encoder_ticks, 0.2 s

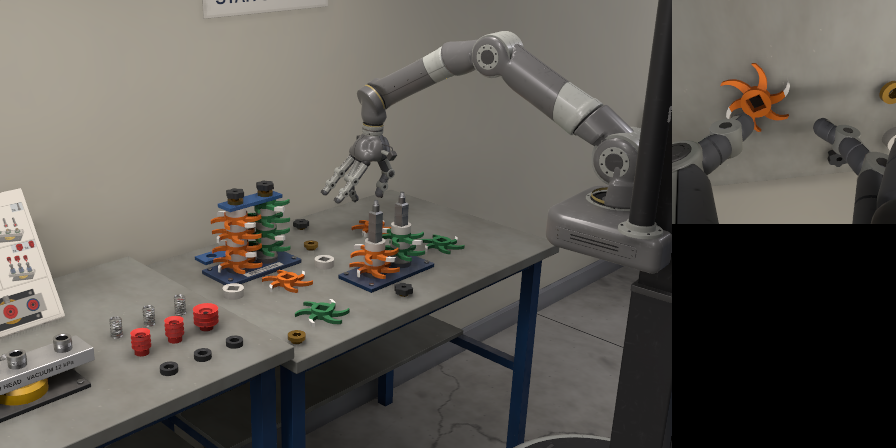R joints -4 54 -1 65 -17 67 -92, 777 48 131, 6 2 -100, 24 97 3, 62, tips 0 -43 176, 30 121 160, 0 42 178, -30 125 157. Torso joints 784. Base. Camera -705 1824 903, 63 -70 -35, -74 -67 1
2004,2665,2040,2785,1857,2812,1007,62,0,-43,176,30,121,160,0,42,178,-30,125,157,784,0,0,2048

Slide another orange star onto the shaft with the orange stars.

2013,2706,2019,2757,1880,2785,1085,62,0,-43,176,30,125,157,0,42,178,-30,124,157,784,0,0,2048
